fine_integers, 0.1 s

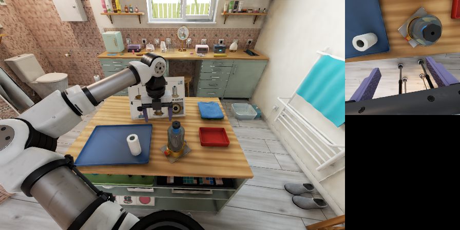R 668 11 295, 0 0 -100, 0 -100 0, 89. Base. Head -6 40. Camera 254 -9 657, 76 -8 -64, -10 -100 0
66806,1052,29547,-31401,3,41,8900,0,0,0,-1000,6984

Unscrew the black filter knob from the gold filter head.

68184,-2200,28947,-31412,7,-3,7887,5,25,1,-1022,6987
